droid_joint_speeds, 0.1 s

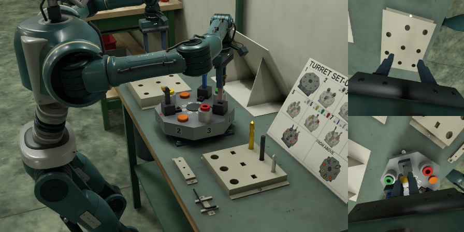R joints 97 21 -94 76 97 -91 102, 532 -85 194, 0 0 -100, -73 -68 0, 13. L joints 93 66 -83 108 94 -99 -48, 425 320 211, 0 0 -100, -100 1 0, 61. Torso joints 408. Base. Camera -49 -1308 798, 28 84 -47, 94 -34 -4

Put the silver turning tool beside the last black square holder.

[-0.01, -0.02, -0.01, -0.02, 0.00, -0.01, -0.01, 1.00, 0.00, 0.01, 0.00, 0.00, 0.00, 0.00, -0.01, 0.45, 0.000, 0.000, 0.000, 0.00]
